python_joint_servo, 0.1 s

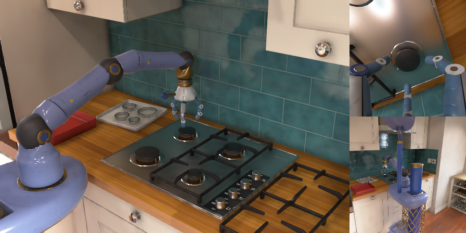R joints -1 65 -27 40 25 79 -46, 694 -85 77, 0 0 -100, 86 50 0, 84, tips 0 -50 147, 44 25 146, -43 25 146. Torso joints 595. Base. Camera -596 -1206 882, 67 61 -42, 66 -75 -3
arm.servo_j([-0.024, 1.126, -0.476, 0.699, 0.434, 1.382, -0.808])
arm.gripper.move(0.084)
arm.move_thumb(0.000, -0.050, 0.147)
arm.move_index(0.044, 0.025, 0.146)
arm.move_middle(-0.043, 0.025, 0.146)
torso.move(0.595)
base.move(0.000, 0.000, 0.000)

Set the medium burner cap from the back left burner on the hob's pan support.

arm.servo_j([-0.025, 1.136, -0.472, 0.712, 0.435, 1.360, -0.811])
arm.move_thumb(0.000, -0.051, 0.146)
